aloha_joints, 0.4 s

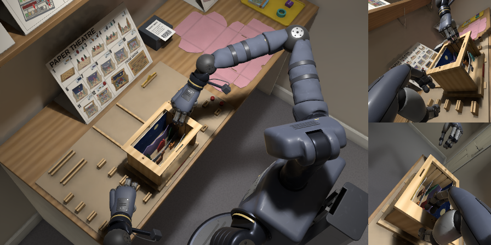R joints 111 49 -114 108 128 -46 -49, 471 -109 986, 5 5 -100, 0 100 5, 37, tips 16 21 125, 25 73 126, 7 73 126, -10 41 59, -22 40 53. L joints 122 97 -125 130 119 -33 -38, 418 243 1013, 26 -36 -90, -53 72 -44, 31, tips 15 -23 124, 24 -70 125, 6 -69 125, -10 -40 66, -21 -39 60. Torso joints 662. Base. Camera 83 539 2194, 27 -45 -85, -80 -60 7
[2.133, 1.690, -2.173, 2.268, 2.077, -0.578, -0.663, 0.33, 0.015, -0.023, 0.124, 0.024, -0.070, 0.125, 0.006, -0.069, 0.125, -0.010, -0.040, 0.066, -0.021, -0.039, 0.060, 1.930, 0.855, -1.991, 1.891, 2.229, -0.803, -0.853, 0.39, 0.016, 0.021, 0.125, 0.025, 0.073, 0.126, 0.007, 0.073, 0.126, -0.010, 0.041, 0.059, -0.022, 0.040, 0.053, 0.662, 0.000, 0.000, 0.000]

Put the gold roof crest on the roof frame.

[2.133, 1.691, -2.173, 2.269, 2.078, -0.578, -0.663, 0.33, 0.015, -0.023, 0.124, 0.024, -0.070, 0.125, 0.006, -0.070, 0.125, -0.010, -0.040, 0.066, -0.021, -0.039, 0.060, 1.941, 0.856, -1.980, 1.890, 2.235, -0.819, -0.845, 0.40, 0.015, 0.020, 0.125, 0.024, 0.073, 0.126, 0.006, 0.074, 0.125, -0.010, 0.040, 0.064, -0.021, 0.039, 0.059, 0.662, 0.000, 0.000, 0.000]
